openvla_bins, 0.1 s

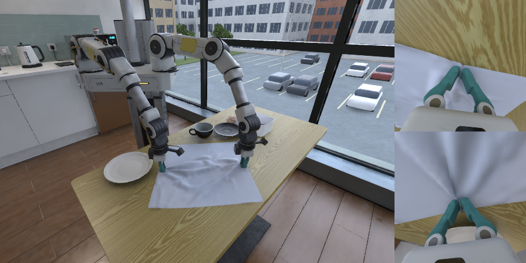R -147 154 782, 2 86 50, 6 50 -86, 2. L 199 139 797, 1 86 51, 6 50 -86, 2. Camera 1288, -2 -86 -50

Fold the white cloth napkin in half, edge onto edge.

128 128 128 128 128 128 24 128 128 128 128 128 128 24
